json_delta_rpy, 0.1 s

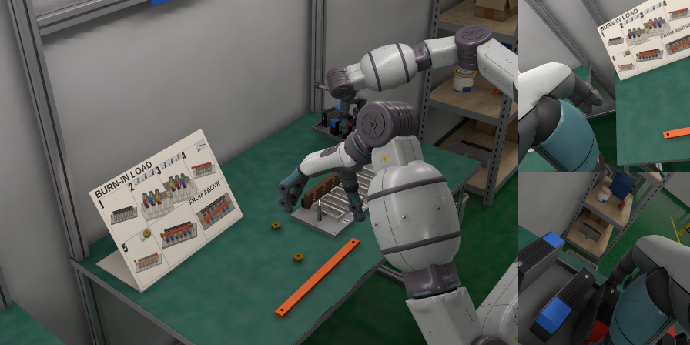R 744 -593 56, -2 -6 -100, -36 -93 6, 58, tips 22 5 153, 21 111 155, 9 54 85. L 566 438 418, 0 0 -100, -100 0 0, 119, tips 21 14 152, 30 -130 154, 6 -130 154. Base. Camera 289 1453 1176, 32 -78 -54, -93 -36 -3

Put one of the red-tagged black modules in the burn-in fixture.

{"right": {"grip": 0.36, "middle": {"middle_x": -0.1, "middle_y": 0.0, "middle_z": -2.0}}}
